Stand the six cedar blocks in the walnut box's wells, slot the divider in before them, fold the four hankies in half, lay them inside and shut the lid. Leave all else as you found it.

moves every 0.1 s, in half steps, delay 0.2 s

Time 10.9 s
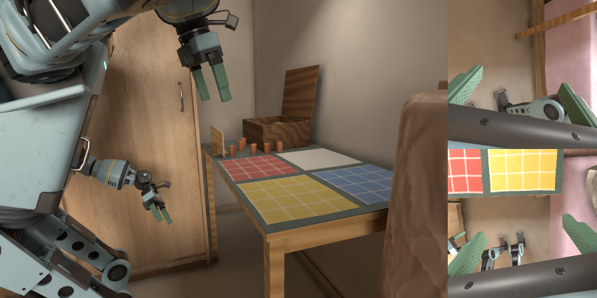C514 R492507384523597511542500409110e484470303 L425634466552568448497440420110e335557480

L357570503507468527500e442470453
L368554500508474526500
L387540499506480522500
L410528499504484516500
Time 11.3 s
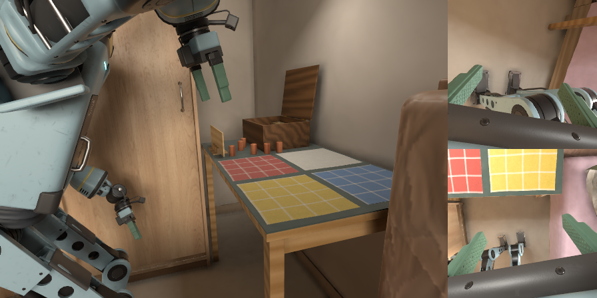C514 R492507384523597511542500409110e484470303 L394651467546581464531447421110e321551470

L436518500504490514500
L465510501502494508500
L488504500
hold
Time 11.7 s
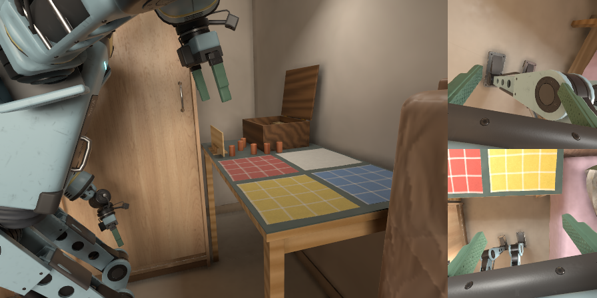C514 R492507384523597511542500409110e484470303 L377656467540587470545453424110e314546465

hold
B501500500
B506500503
B514501509
B525502515
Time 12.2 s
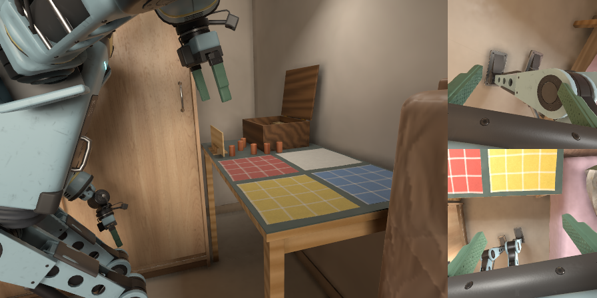C514 R492507384523597511542500409110e484470303 L376656467540587471545454424110e314546465

B535503521
B544504526
B551504530
B557505534
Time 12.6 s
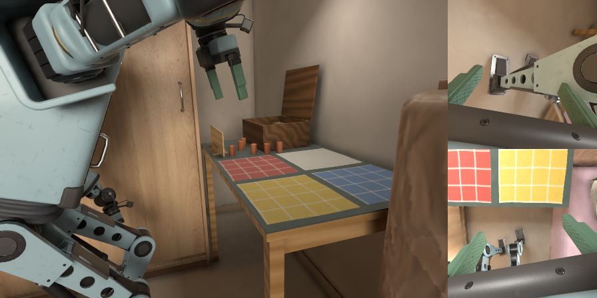C514 R503507395523597512546500411110e496470312 L384656473541587473549454426110e320546467

B561506537
B565506540
B568507541
B569507541
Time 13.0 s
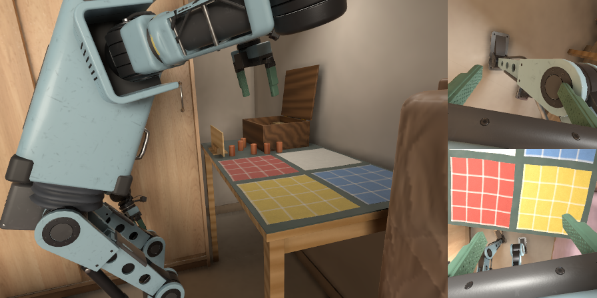C514 R525507421521597514555500417110e525470336 L398656486544587477556454432110e335546473

B568507541
B566506540
B562506537
B557505534
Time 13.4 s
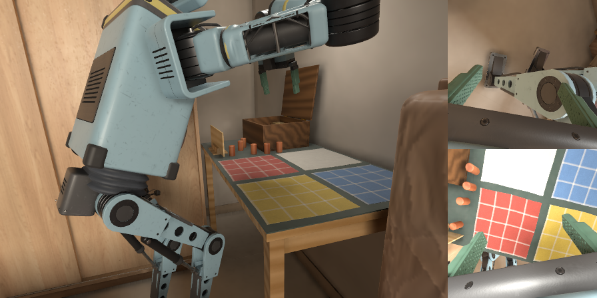C514 R547507455519597517565500424110e558470371 L413656503546587483565454439110e352546483

B551505531
B544504526
B535503521
B526502516
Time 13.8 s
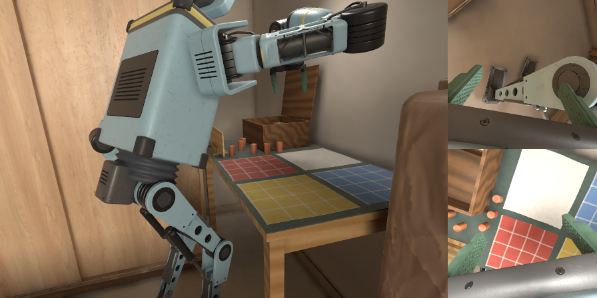C514 R562507484518597518572500431110e582470403 L424656519548587488570454446110e365546493

B516501510
hold
hold
hold
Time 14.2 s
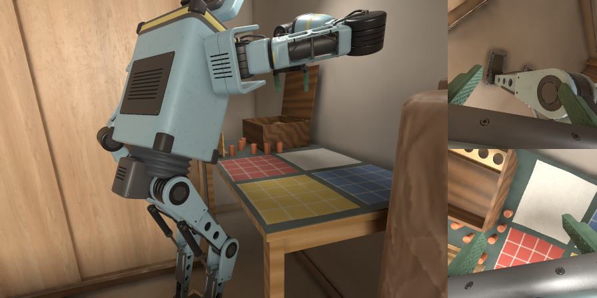C514 R567507497517597519575500434110e592470419 L428657526548587489572454449110e371546498

hold
hold
R496518508500486500460
R489534515500472500460
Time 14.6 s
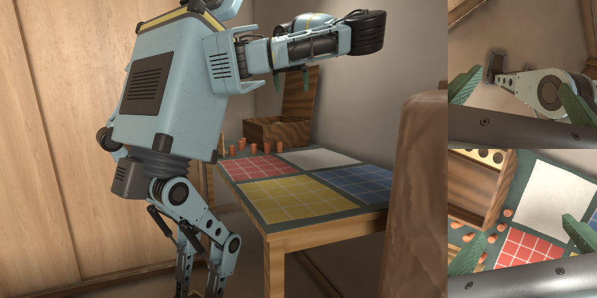C514 R567507496517597519575500434110e592470419 L427656525548587490572454449110e371546498

R486542518500466500460
R487544519502466499460 L500500500
R487544519502466499469
R489544518501466502500
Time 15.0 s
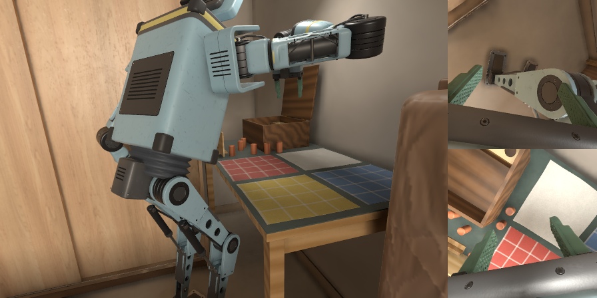C514 R565514499513597522587500450070e593473420 L428656525548587490572454449110e371546498

R489544518501466502500
R487544519502466499500
R484544519502466499500
R484542519500466500500
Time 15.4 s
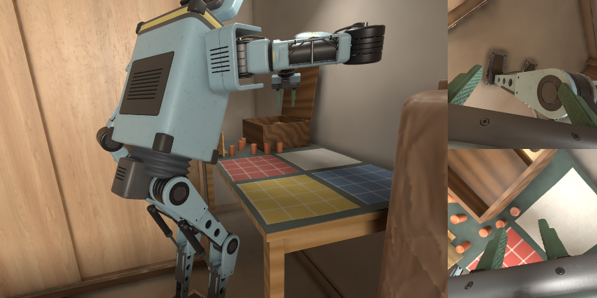C514 R562524503507596525596500473046e593477421 L428656525548587490572454449110e371546498

R486540518500466500500e504510512
R487540517503466500500
R487540517503468500500
R488542514500470500500
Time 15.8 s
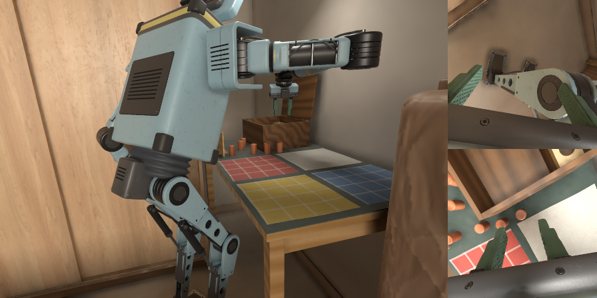C514 R559533507500596527600500499046e594481424 L428657525548587490572454449110e371546498

R493548510500480500500
R496554505
R500558500
R500558500
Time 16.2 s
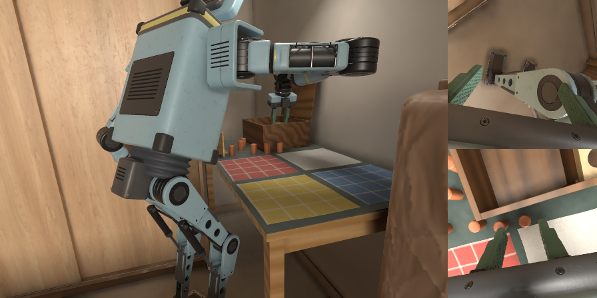C514 R557543510495596527599500517046e594485427 L428656525548587490572454449110e371546498

R500558500
R500554500
R500534500
R499512498
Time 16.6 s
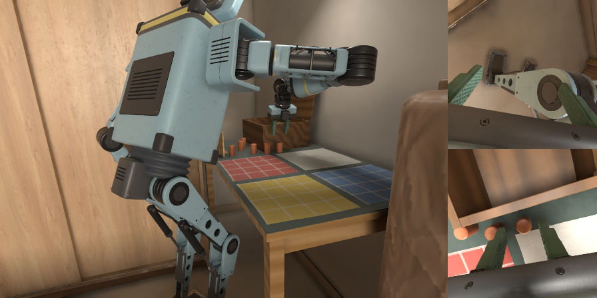C514 R557555510495596527599500517046e594491427 L428656525548587490572454449110e371546498

hold
hold
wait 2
R501516502
R501534502e499508506
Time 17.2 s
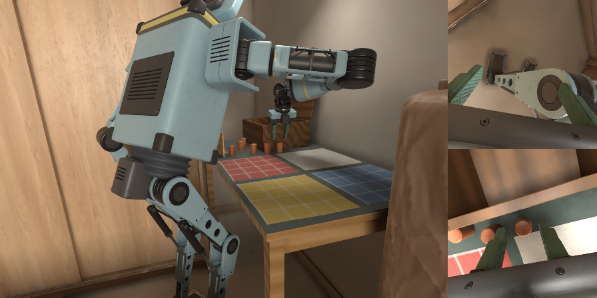C514 R557558510495596527599500517046e594493427 L428656525548587490572454449110e371546498

R501542502
R501538502
R500524500
hold
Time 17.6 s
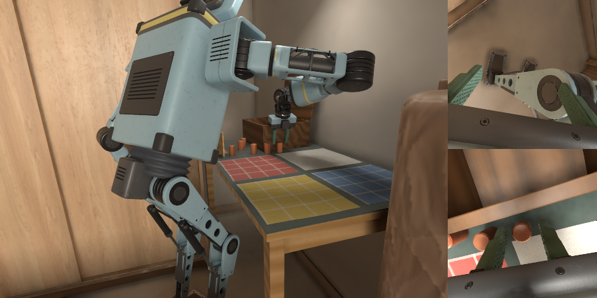C514 R557565510495596527599500517046e593494428 L428656525548587490572454449110e371546498

R500500500
R500500500500500500473
hold
hold
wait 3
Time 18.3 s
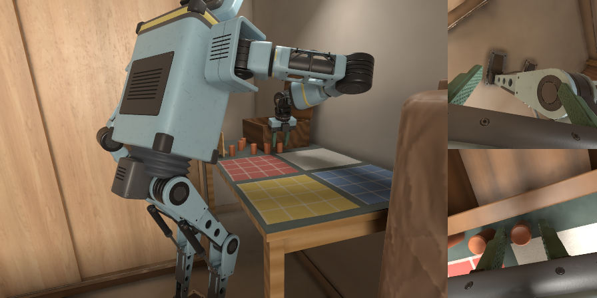C514 R557567510495596527599500517046e593496429 L428656525548587490572454449110e371546498

hold
hold
hold
R500500500500500500490
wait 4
R498458501
R496416501
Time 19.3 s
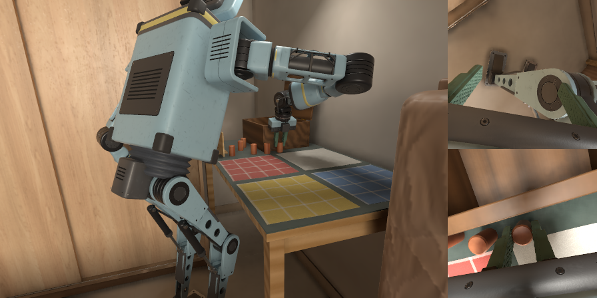C514 R557567510495596527599500517026e593496429 L428656525548587490572454449110e371546498

R499398498
R500400500500500500500
R501398502e505450496
R502398503500502500500
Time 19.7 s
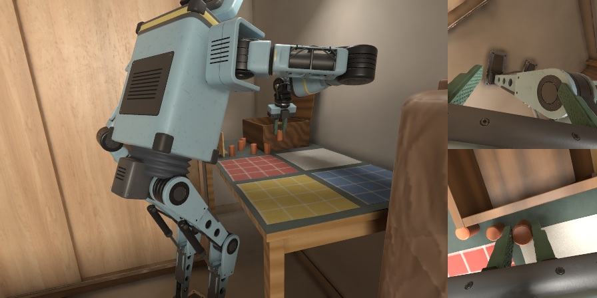C514 R557550510495596527599500517026e594490427 L428656525548587490572454449110e371546498

R503410518500512500500
R506428535500522500500
R510460552500530500500
R515488561500534500500
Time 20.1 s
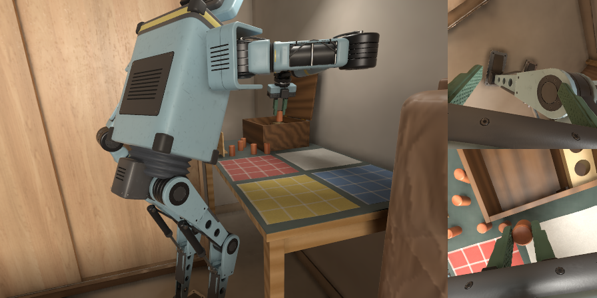C514 R557530513497596528599500511026e595481428 L428656525548587490572454449110e371546498

R514500564500538500500
R516502563500538500500
R517502564500538500500
R517504564502536499500e491494566
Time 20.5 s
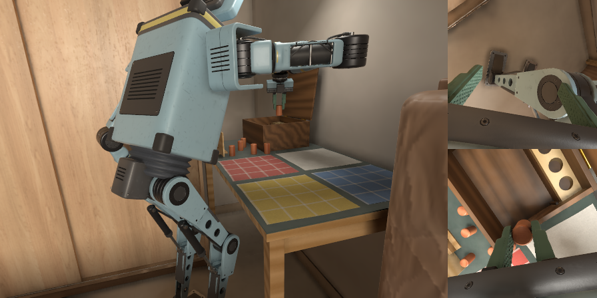C514 R560526526504596527599500485026e595479442 L428656525548587490572454449110e371546498

R517502564502536499500e488492565
R517500564502536499500e485494565
R514500564500538500500
R514502564500538500500
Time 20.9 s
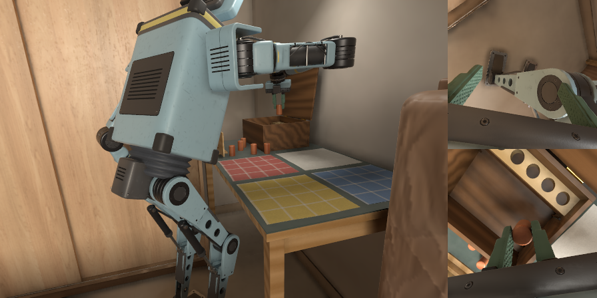C514 R564527539512596525591500458026e594478456 L428656525548587490572454449110e371546498

R516502563502536499500
R515502561502536499500
R515500561500538500500
R513500562500538500500
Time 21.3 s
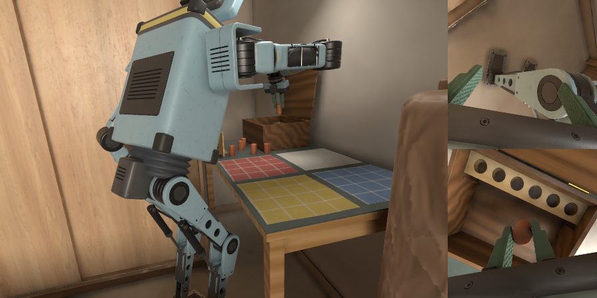C514 R567527553518596521576500435026e590478470 L428656525548587490572454449110e371546498

R513500562502536499500
R512500561502536499500
R513500559502536499500
R513500562500536500500
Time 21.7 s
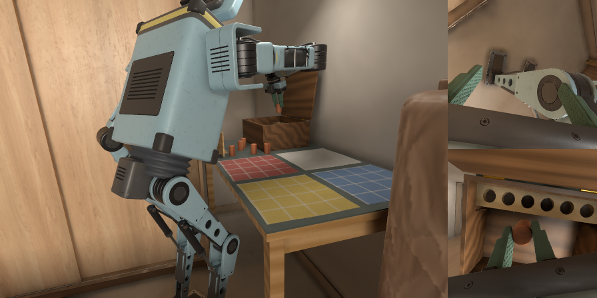C514 R570527566523596515555500416026e583477483 L428656525548587490572454449110e371546498

R513500565500536500500
R513504565502534499500
R513524562502522499500
R511546556
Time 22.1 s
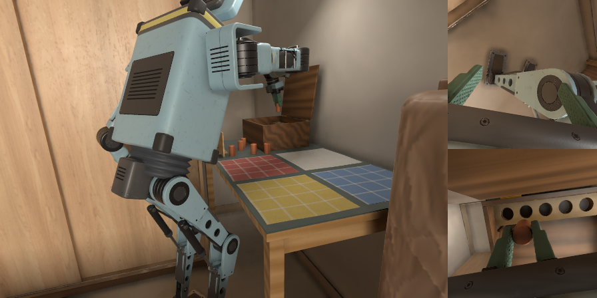C514 R573528580526596508530500405026e572477498 L428656525548587490572454449110e371546498

R507552537
R503544515
R503536500
R502534496
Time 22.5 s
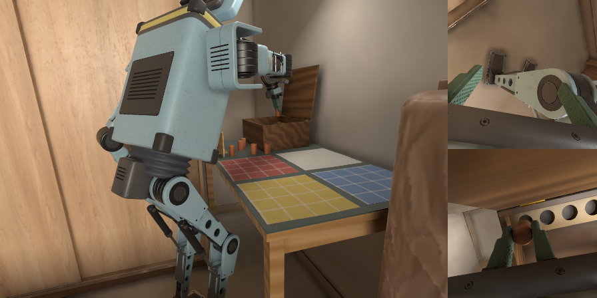C514 R574536590527596506523500403026e558481509 L428657525548587490572454449110e371546498

R502520499
hold
hold
R500500500
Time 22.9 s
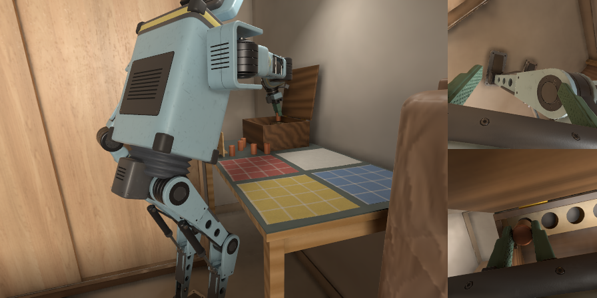C514 R575542589527596507524500403026e558485509 L428656525548587490572454449110e371546498

R500502500
R500508497
R500512497499502498500
R503514498
R500514500
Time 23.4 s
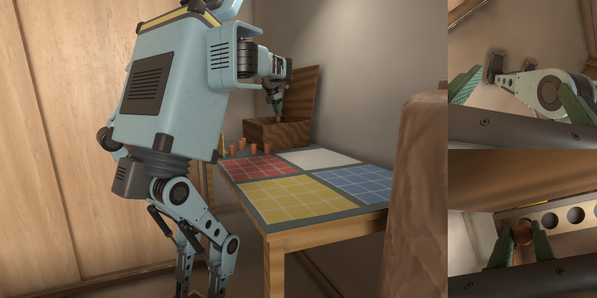C514 R575543589527596507524500403026e558485509 L428656525548587490572454449110e371546498

R500514500
R499514498
R499514498
R500514500
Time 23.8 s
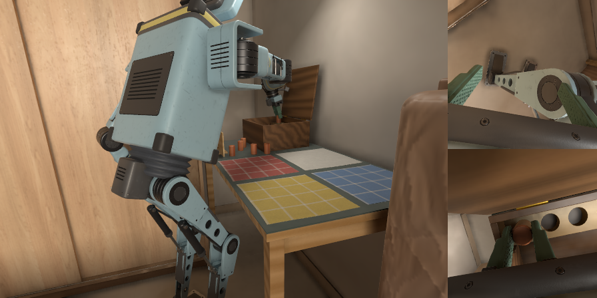C514 R575546589527596506523499403026e557486509 L428656525548587490572454449110e371546498

R500514500
R500512500
R500506500
hold
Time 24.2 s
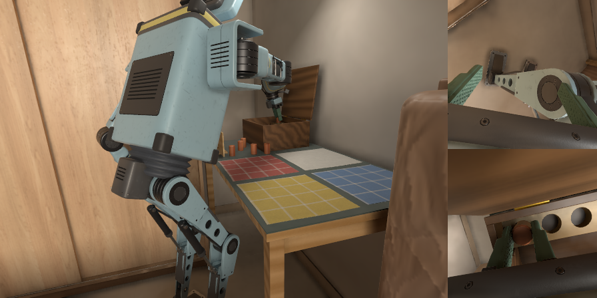C514 R575549589527596506523499403026e557488509 L428656525548587490572454449110e371546498

hold
R500502500500500500515
R500502500500500500506
hold
R500500500
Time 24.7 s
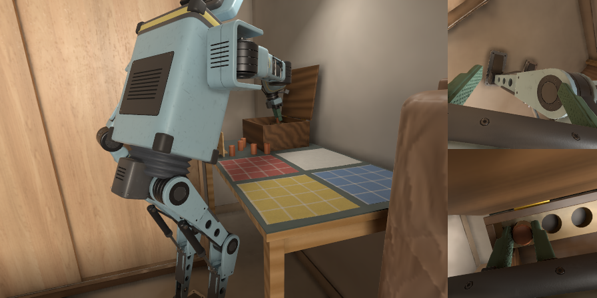C514 R575549589527596506523500403033e557488509 L428656525548587490572454449110e371546498

hold
hold
R500488500
R500474500
R502468499
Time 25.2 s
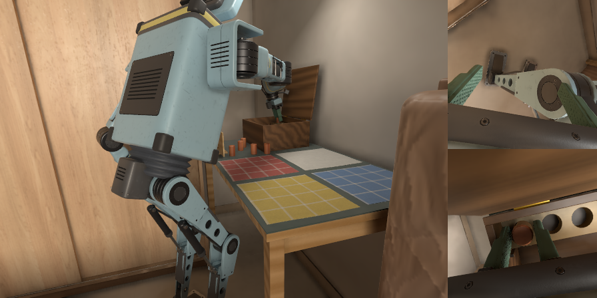C514 R575549589527596506523499403032e557488509 L428656525548587490572454449110e371546498

R500468497
R493454497
R485440493500498500514
R481458474500486500500
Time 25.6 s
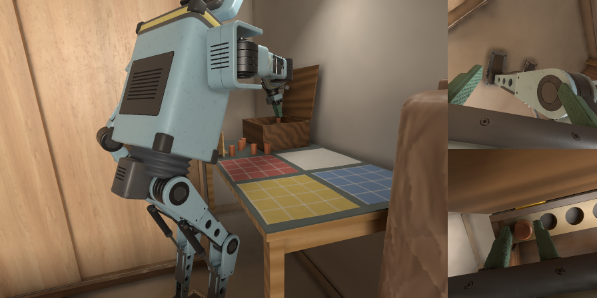C514 R575542588527596506523500403032e559485508 L428656525548587490572454449110e371546498

R482486451500476500500
R483502436498470501500
R481500430498468501500
R478500425498466501500
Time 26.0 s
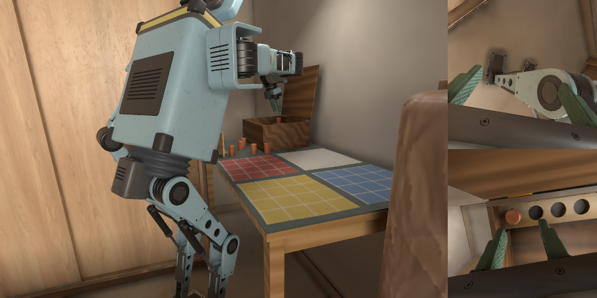C514 R571535581527596510534500406046e567481502 L428656525548587490572454449110e371546498

R475502424498464501500
R476502426500464503500
R477502428500464503500
R474500427498464501500
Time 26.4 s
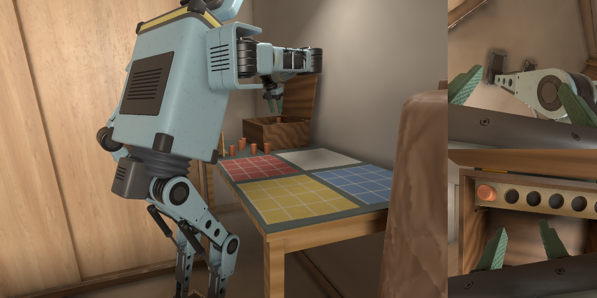C514 R566535566524596516557499418046e580480487 L428656525548587490572454449110e371546498

R474502427498464501500
R474502427500466500500
R476502426500466500500
R474502427498464501500
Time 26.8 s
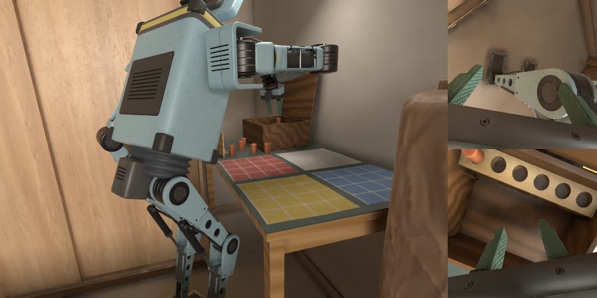C514 R561535550518596521577500436046e588481473 L428656525548587490572454449110e371546498

R474504427498464501500
R474504427498464501500
R475502424498466501500
R475502424498466501500
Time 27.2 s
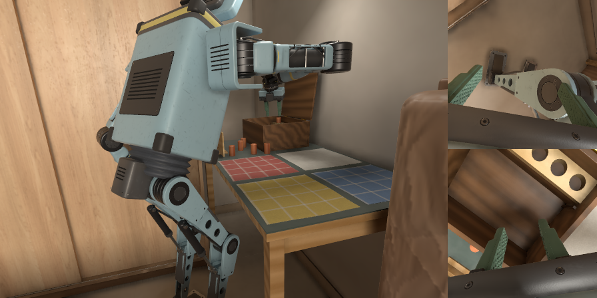C514 R556535534512596526591500458046e593481459 L428656525548587490572454449110e371546498

R475502424498464501500e508494430
R476502426500464500500
R476500429500466500500
R474524444498476501500
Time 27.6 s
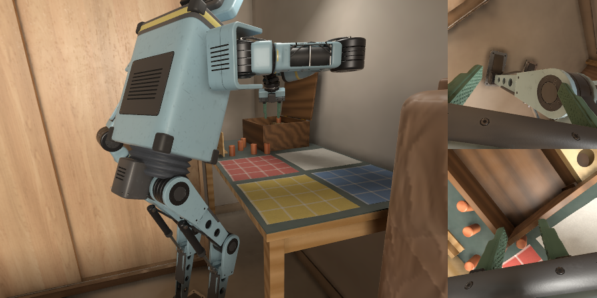C514 R550536518505596527599500483046e595481444 L428656525548587490572454449110e371546498

R477558472498488501500
R480582490
R481590494
R483580493e495540511
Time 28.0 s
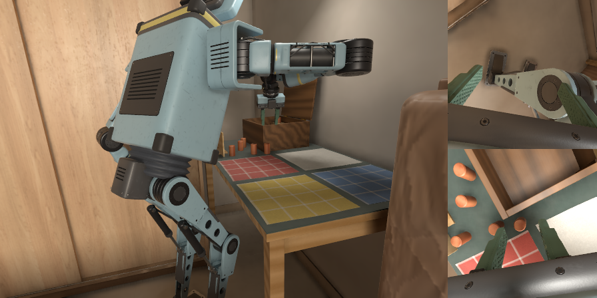C514 R545544508500596528600500498046e595484435 L428656525548587490572454449110e371546498

R488560494
R495544496
R498538497
R502532499
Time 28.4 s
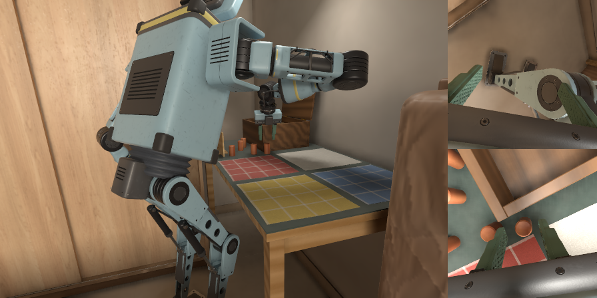C514 R542559507500596527600500498046e594493437 L428656525548587490572454449110e371545498

R501530502
R500524500
hold
R500502500
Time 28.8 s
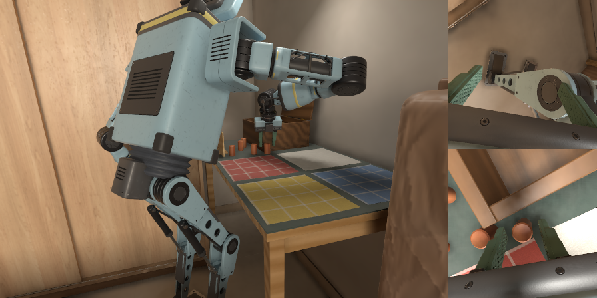C514 R542566507500596527600500498046e594497437 L428656525548587490572454449110e371546498

hold
R500500500500500500473
hold
hold
hold
